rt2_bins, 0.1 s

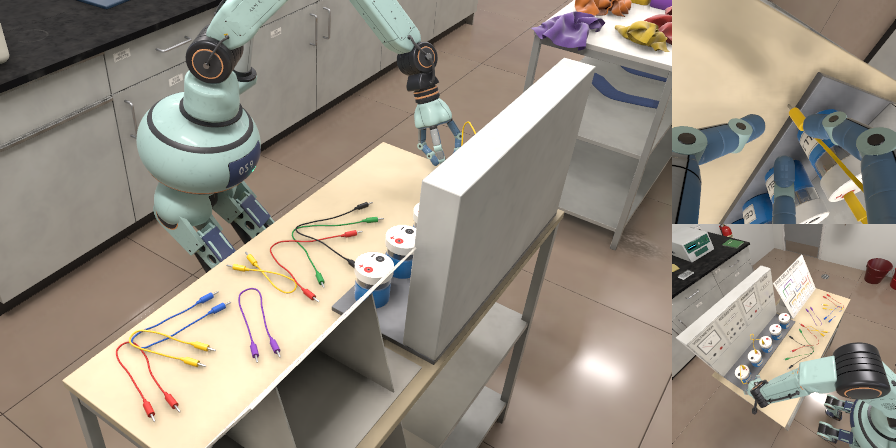R 555 111 68, 45 -17 -88, 87 -15 47, 35, tips 0 -26 146, 22 13 147, -22 13 147. Base. Camera 1004 -1303 984, -37 70 -61, 88 48 2

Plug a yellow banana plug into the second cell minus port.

0 131 128 125 128 127 128 191 128 128 128 128 128 128 128 128 128 128 128 128
